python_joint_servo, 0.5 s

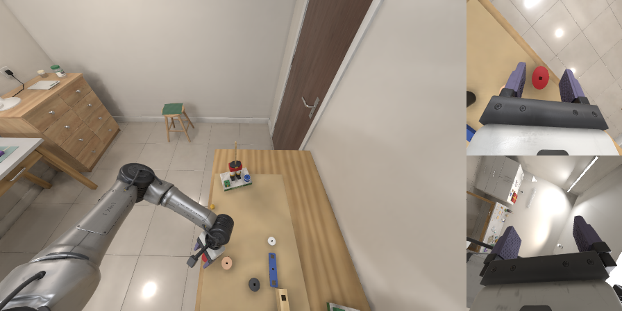R joints 139 6 9 103 143 -54 102, -157 -241 988, -85 49 -20, -41 -35 84, 94. L joints 61 36 -109 116 -98 88 -122, 252 172 118, -50 26 -83, 46 89 0, 60. Torso joints 489. Base. Head 25 51. Camera 229 32 833, 57 27 -78, 43 -90 0
right.servo_j([2.422, 0.113, 0.153, 1.793, 2.502, -0.936, 1.784])
right.gripper.move(0.094)
left.servo_j([1.070, 0.624, -1.896, 2.022, -1.718, 1.543, -2.130])
left.gripper.move(0.060)
torso.move(0.489)
base.move(0.000, 0.000, 0.000)
head.move(0.441, 0.891)

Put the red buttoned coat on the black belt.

left.servo_j([1.014, 0.578, -1.917, 1.903, -1.765, 1.500, -2.189])
